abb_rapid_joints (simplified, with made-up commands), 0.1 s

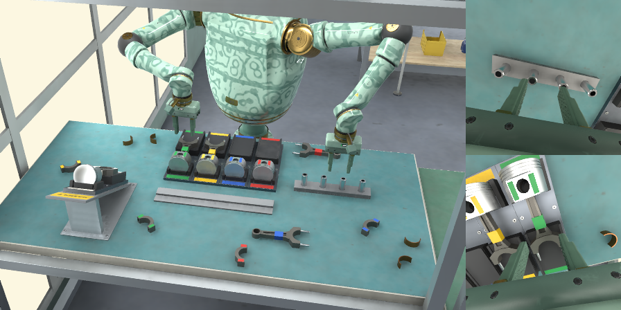R joints 80 21 -96 109 105 -101 -83, 368 -40 117, 0 1 -100, 41 -91 -1, 50. L joints 31 114 -74 126 96 -48 60, 197 503 109, 0 -1 -100, 50 -87 1, 50. Torso joints 399. Base. Camera 1540 1127 1152, -64 -51 -57, -63 78 1
T_ROB_R: MoveAbsJ [80.3,21.2,-95.9,109.3,105.2,-100.7,-83.4], v10, fine, tool0;
T_ROB_R: g_MoveTo 50.1;
T_ROB_L: MoveAbsJ [31.1,114.4,-74.0,125.9,95.8,-47.8,60.2], v10, fine, tool0;
T_ROB_L: g_MoveTo 49.9;
Set_torso [398.6];
Set_base [0.0,0.0,0.0];

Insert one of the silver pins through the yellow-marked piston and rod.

T_ROB_R: MoveAbsJ [81.5,28.7,-95.0,111.0,107.0,-100.9,-86.7], v300, fine, tool0;
T_ROB_L: MoveAbsJ [31.3,115.8,-79.5,118.8,101.0,-41.9,46.3], v300, fine, tool0;
